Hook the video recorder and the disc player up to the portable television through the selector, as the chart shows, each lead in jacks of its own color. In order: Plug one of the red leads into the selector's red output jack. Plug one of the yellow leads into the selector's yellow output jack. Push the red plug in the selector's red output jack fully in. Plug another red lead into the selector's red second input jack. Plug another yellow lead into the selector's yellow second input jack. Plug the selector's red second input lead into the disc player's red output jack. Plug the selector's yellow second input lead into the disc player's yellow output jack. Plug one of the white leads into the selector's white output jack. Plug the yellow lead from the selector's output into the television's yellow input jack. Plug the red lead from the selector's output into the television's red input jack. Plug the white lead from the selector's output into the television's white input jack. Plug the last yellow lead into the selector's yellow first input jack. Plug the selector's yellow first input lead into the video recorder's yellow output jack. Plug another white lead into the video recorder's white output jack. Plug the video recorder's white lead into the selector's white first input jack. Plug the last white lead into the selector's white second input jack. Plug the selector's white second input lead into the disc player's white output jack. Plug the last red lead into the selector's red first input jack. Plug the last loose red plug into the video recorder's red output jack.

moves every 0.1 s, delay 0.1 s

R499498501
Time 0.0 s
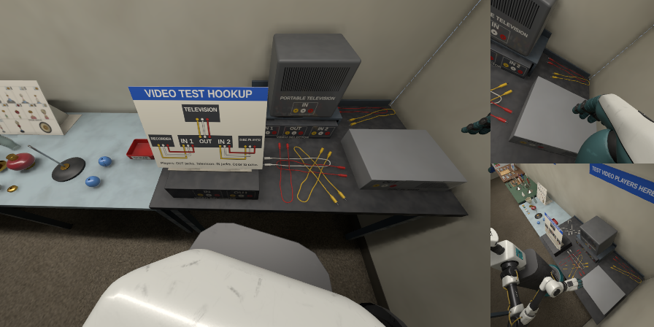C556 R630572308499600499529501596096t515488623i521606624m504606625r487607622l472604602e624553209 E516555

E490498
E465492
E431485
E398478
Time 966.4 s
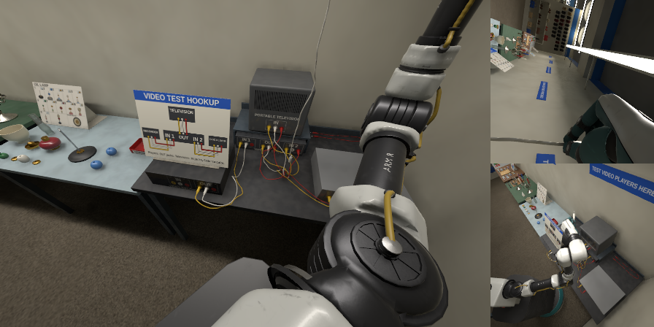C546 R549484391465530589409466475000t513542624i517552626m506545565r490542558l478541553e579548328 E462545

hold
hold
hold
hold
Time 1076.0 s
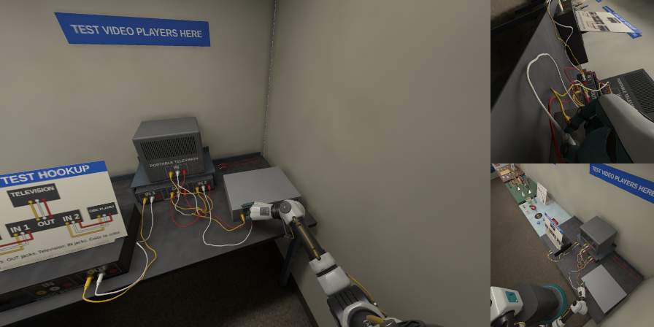C533 R507661376468580551405471486000t517539624i522560625m505540564r490538559l471595607e565629281 E479532

hold
Rl503495502
Rl504495502
Rl504494502
hold
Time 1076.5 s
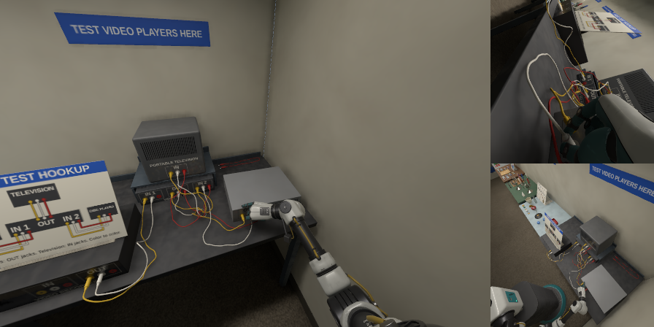C533 R507661376468580551405471486000t517539624i522560625m505540564r490538559l472594607e565629281 E479532

hold
hold
R500502500500500499500
R500502500501500498500
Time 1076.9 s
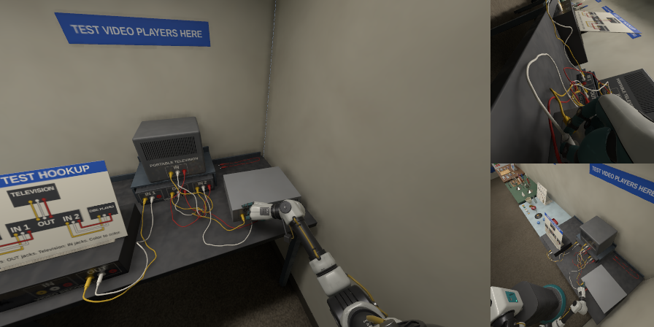C533 R507661376468580551405471486000t517539624i522560625m505540564r490538559l472594607e566629281 E479532

R499502501502500498500
R499503501503500498500
R499503502503500498500
R499503502502500498500
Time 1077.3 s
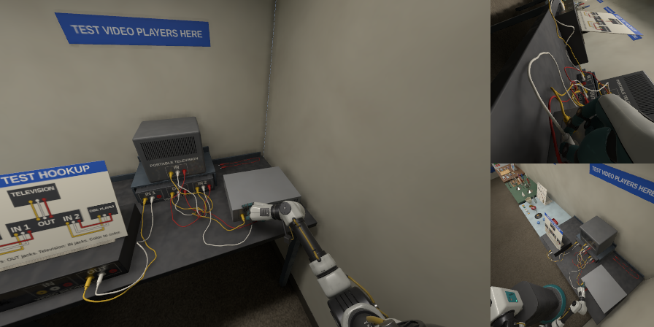C533 R507661377468578554405472485000t518539624i522560625m505540564r490538559l471593608e566629280 E479532

R499502502501500498500
hold
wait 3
Rl501496501
Rl500496501
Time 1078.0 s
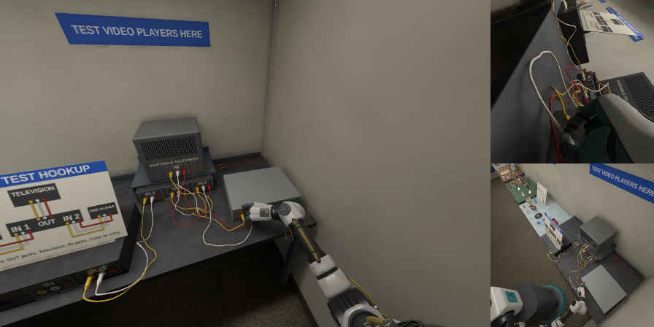C533 R507661377469577556405473485000t518539624i522560625m505540564r490538559l471593608e565630280 E479532

Rl500497501
Rl500501500
Rl501504499
Rl503505498
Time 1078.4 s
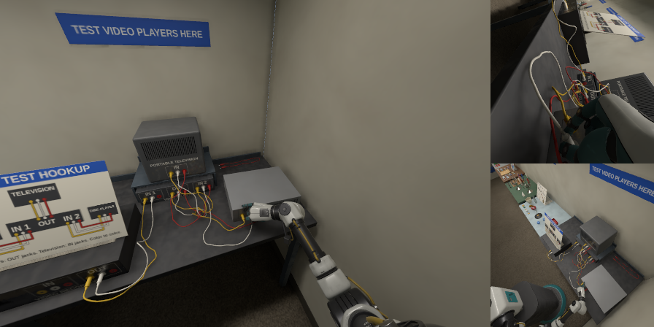C533 R507661377469577556405473484000t518539624i522560625m505540564r490538559l469594608e565630280 E479532

hold
hold
hold
R498500502501500499500
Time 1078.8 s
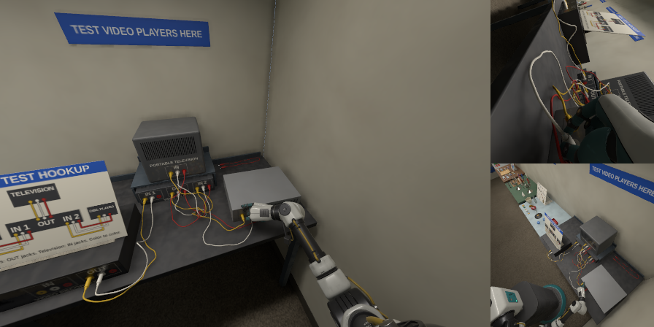C533 R507661377469577555405473485000t518539624i522560625m505540564r490538559l470597606e565630280 E479532

R498500502503500498500
R498500503504500498500
R498500503504500498500l503499500
R498500503503500499500
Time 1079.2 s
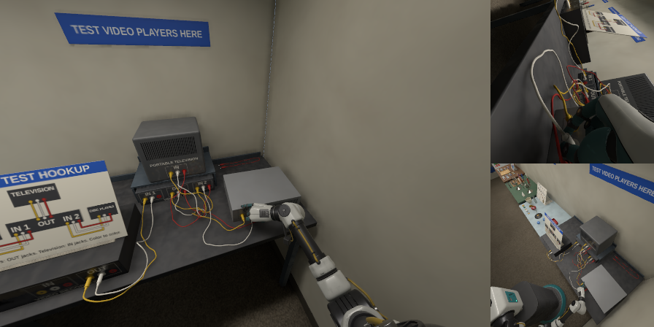C533 R507661377470576558405475484000t518539624i522560625m505540564r490538559l470597606e565630279 E479532

R498500503503500499500l503498501
hold
Rl503497501
R498500503501500499500l504497501
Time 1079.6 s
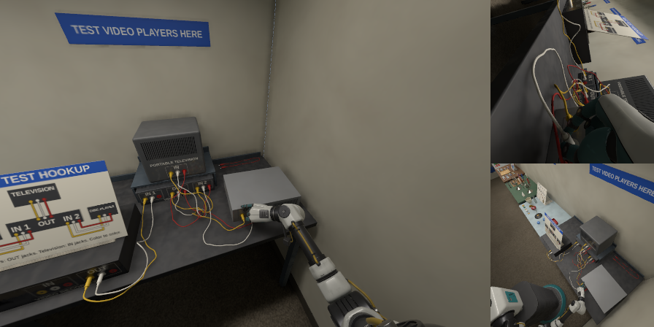C533 R507661377471574560404476483000t518539624i522560625m505540564r490538559l470596607e565630279 E479532

hold
hold
R498500503501501498500
hold
R498499503501500497500
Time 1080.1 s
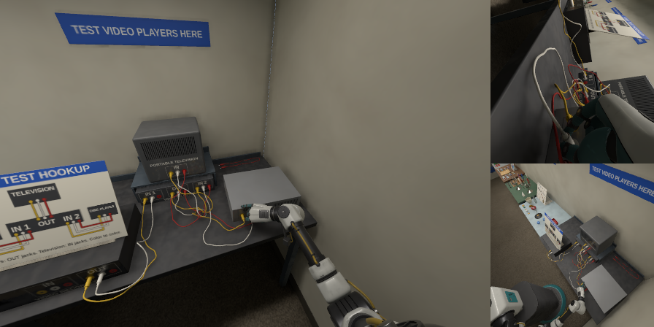C533 R507661377472574561404477483000t518539624i522560625m505540564r490538559l470595607e565631278 E479532

R498499503501500496500
R498499503501500496500
R498500503501500497500
R498500503501500497500
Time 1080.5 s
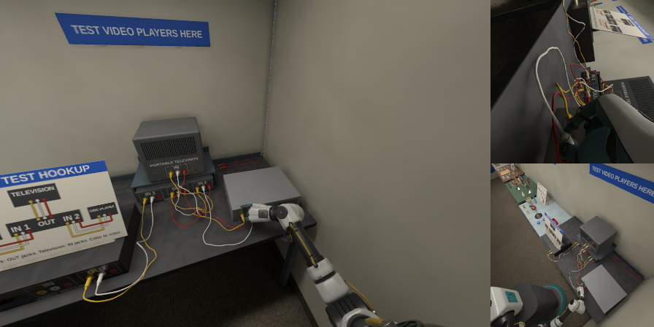C533 R507661377474575561403481483000t518539624i522560625m505540564r490538559l470595607e564631278 E479532

hold
hold
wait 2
R498500503502500498500
R497500504503500497500
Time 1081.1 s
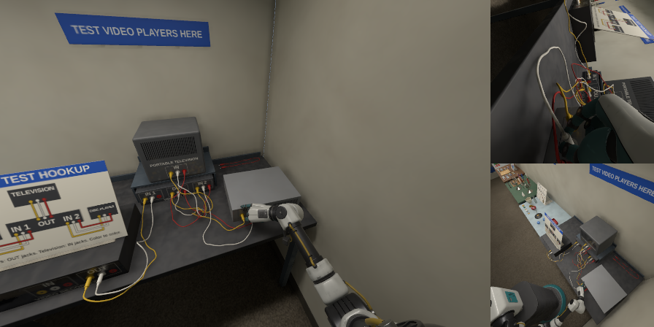C533 R507661377475574562403482483000t518539624i522560625m505540564r490538559l470594607e563631278 E479532

R497501504504500497500
R497501504504500496500
R497501503504500496500
R497500503504500496500
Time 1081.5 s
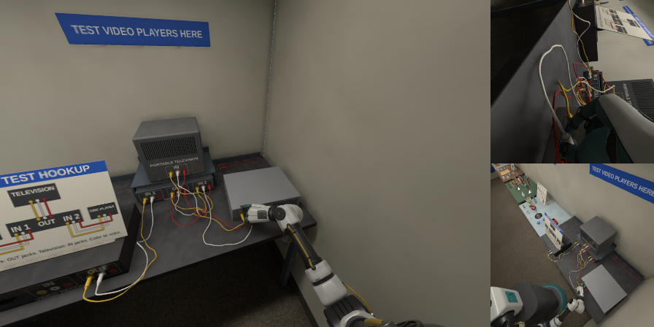C533 R507661378477572565403485482000t518539624i522560625m505540564r490538559l469594608e562632277 E479532

hold
hold
hold
hold
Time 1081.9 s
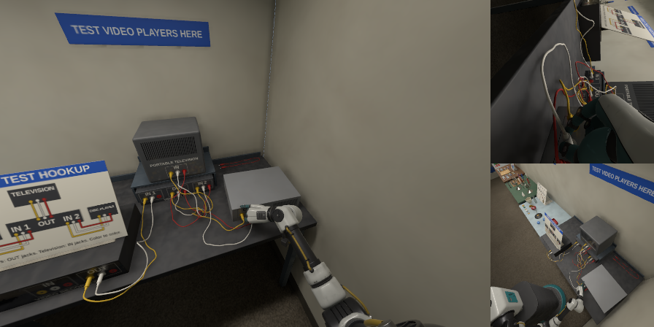C533 R507661378479571567402488482000t519539624i522560625m505540564r490538559l469593608e561633276 E479532

hold
R499500502499500500500
R499499501497500501500
R499498500496500502500
R499498500497499502500
R500498500498499501500
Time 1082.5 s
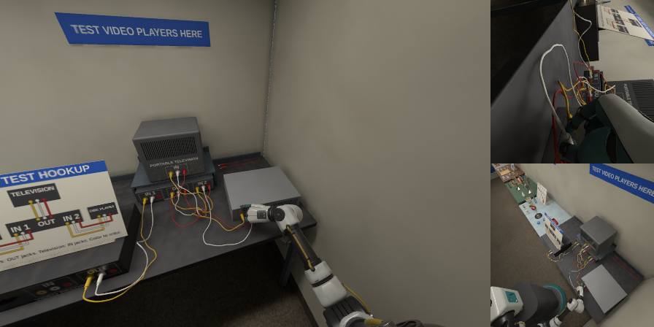C533 R507660377477573565403485483000t518539624i522560625m505540564r490538559l470593608e562632276 E479532

hold
R499498499500500500500
Rl504498500
Rl504498501
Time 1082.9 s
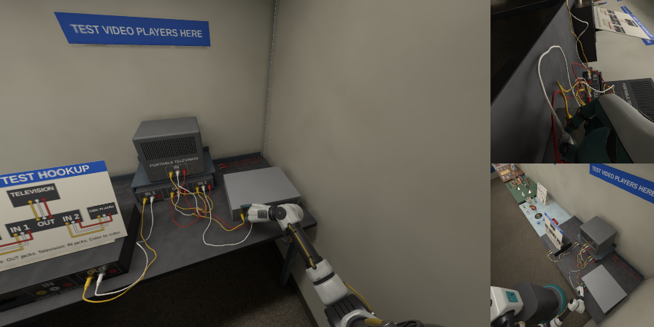C533 R507660377476573563403483483000t518539624i522560625m505540564r490538559l470594608e563632277 E479532

Rl504497501
hold
hold
Rt499490500i500507500l502501500
Rt499488499
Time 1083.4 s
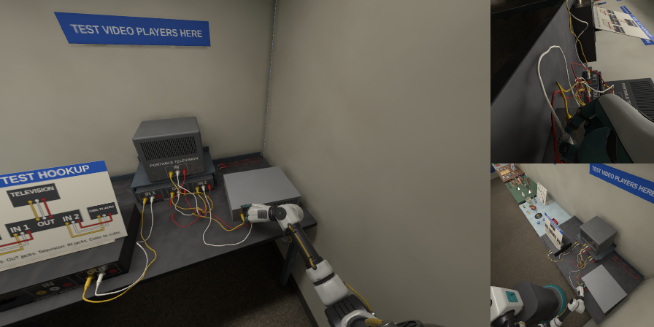C533 R507660377476573564403483483000t518539624i522560625m505540564r490538559l471593608e563632277 E479532

Rt500488498i499507499
Rt500493500i500505500
R500500499t501496502i501501500
Rt502498503
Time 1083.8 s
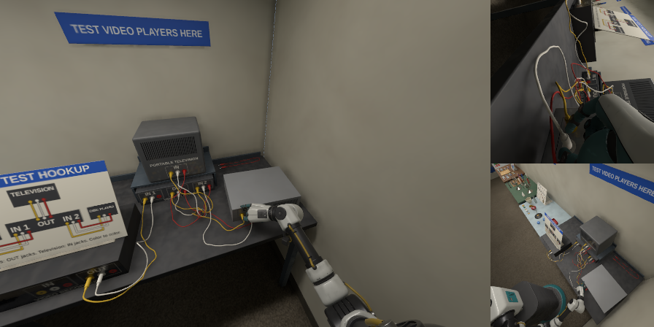C533 R507660377475573564403483482009t517531622i522568624m505540564r490538559l471593608e563632277 E479532

Ri500498500
Rt501498501
hold
hold
R500499500
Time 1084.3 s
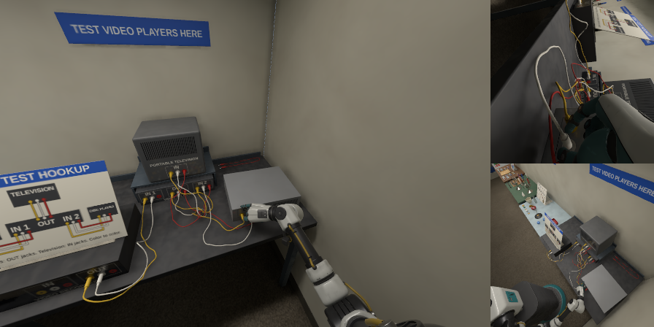C533 R507660377476573564403483482008t518531624i522566624m505540564r490538559l472593608e563632277 E479532

R500497499
R500495499t500497501l500501500
R500495499498501499500t500498501l500501500
R499495500495502499500
R498496500492502499500t500498501
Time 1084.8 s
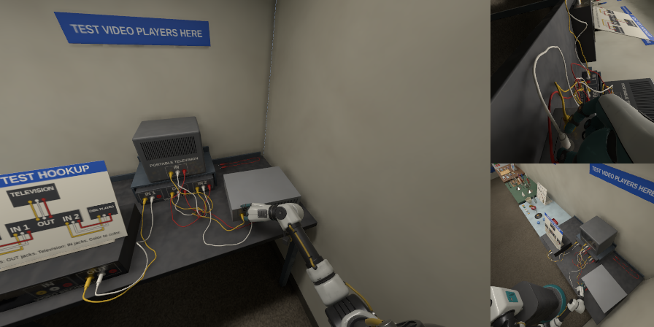C533 R507659377476574563403483483008t518531625i522566624m505540564r490538559l472593608e563632277 E479532

R499497500492502499500
R499498499492502499500t500498501
R499498499493502499500t501499501
R499499500495502499500
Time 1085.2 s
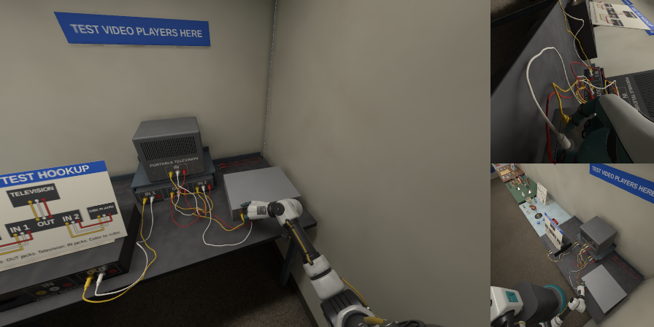C534 R507659377479580555402483488009t518529626i522566624m505540564r490538559l472593608e561631279 E479532

R500499499496501499500
R500499499t500499500
hold
hold
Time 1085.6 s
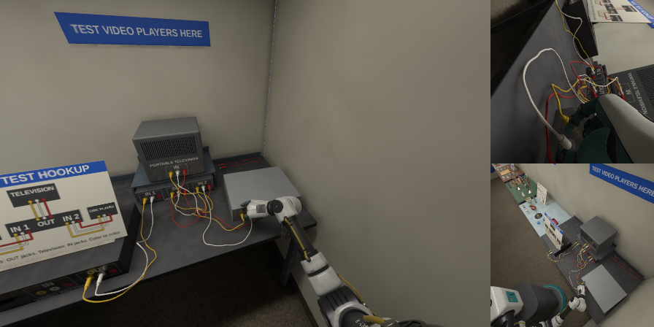C533 R507659377481584551402483490010t519529626i522566624m505540564r490538559l472593608e560631281 E479532

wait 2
Rt499506499i499495501
Rt499511497
Rt498509497i499497501
Rt499502499
Rt499498501
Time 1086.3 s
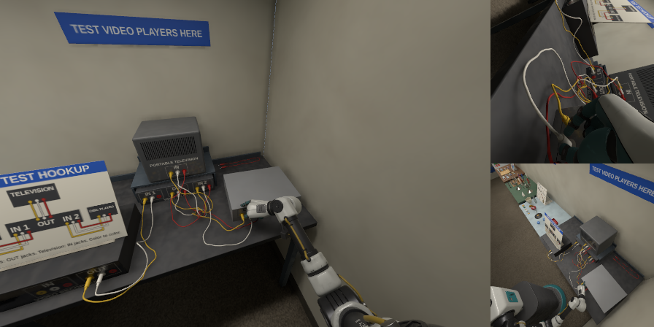C533 R507659377480584551402483490000t517538624i521562625m505540564r490538559l472593608e560631281 E479532

Rt500497501
hold
Rt500499500
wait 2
R499500499
R499502500
R499503500
R499503499l501500500
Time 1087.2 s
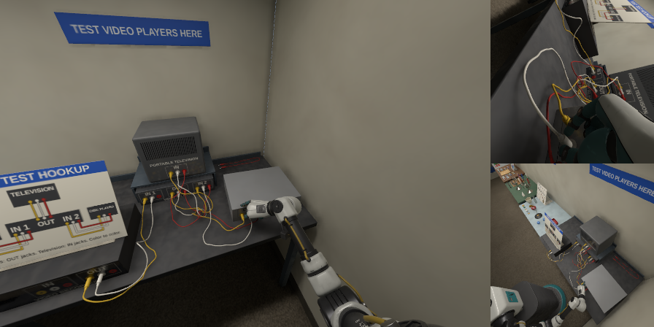C533 R507659377480584551402483490002t517535625i521562626m505540564r490538559l471594608e560631281 E479532

R499504499
hold
R500504500
R500505500
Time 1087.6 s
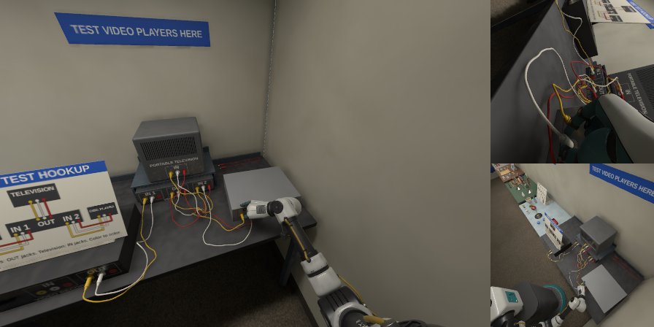C533 R507660377480583552402482490001t517535625i521563626m505540564r490538559l470595607e560631281 E479532

hold
R499505500i500499499
hold
hold
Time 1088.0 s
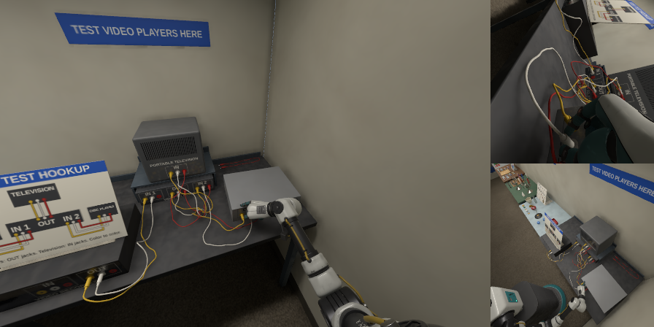C533 R507660377479583552402482490001t517535625i521562625m505540564r490538559l470596607e560631281 E479532

Ri500499500
hold
Ri501499501
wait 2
Ri499499500
R500505499499501498500i499499499
R500506498i498500499
R500507498500500498500i499501499
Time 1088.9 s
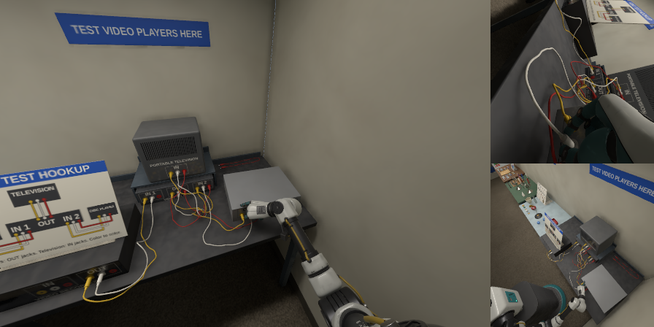C533 R507660377479583552402481490001t517535625i521562626m505540564r490538559l469596607e560631281 E479532

R500507498i499501499
R501507498i500500499
Ri501499500
R500506498i501499501
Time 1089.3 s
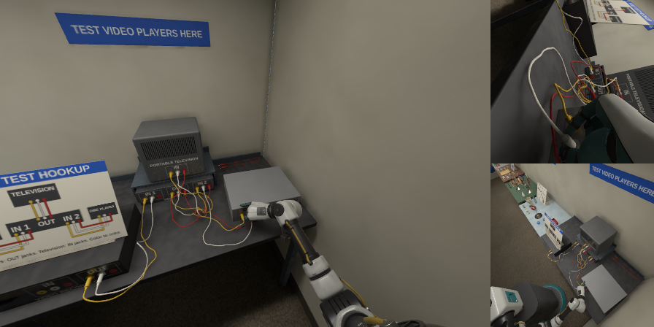C533 R507661377479582554402481490002t517535625i520563625m505540564r490538559l467597606e561631280 E479532

Ri502498501
Ri502497501
Ri500499500
hold
Ri498501499
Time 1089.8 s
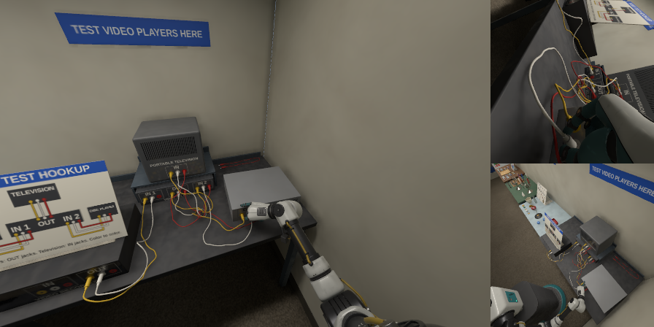C533 R507661376479582554402481490001t517535625i522562626m505540564r490538559l466597606e561631279 E479532

Ri497502499
hold
R500505500i500500499
Ri502499500
R499505501
Ri501499501
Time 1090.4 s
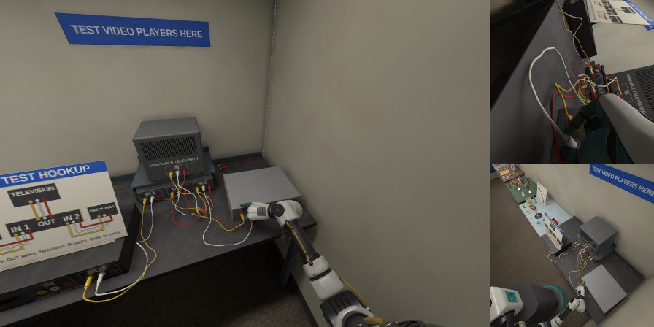C533 R507661377479582554402481490002t517535625i520563625m505540564r490538559l466597606e561631280 E479532

hold
R500505499i500499500
hold
Rt501510498i500494500
Rt502515496i500492500
